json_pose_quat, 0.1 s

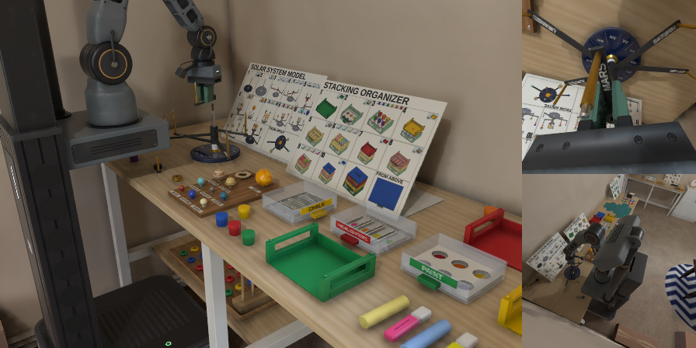R 363 4 965, 0 0 -100, -47 88 0, 12. Base. Camera -354 -1303 1285, 54 76 -37, 81 -58 -2
{"arm": {"position": [0.363, 0.004, 0.965], "rotation": [0.000, -0.245, 0.970, 0.000], "gripper": 0.012}, "base": [0.000, 0.000, 0.000]}

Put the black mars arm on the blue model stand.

{"arm": {"position": [0.363, 0.004, 0.958], "gripper": 0.000}}
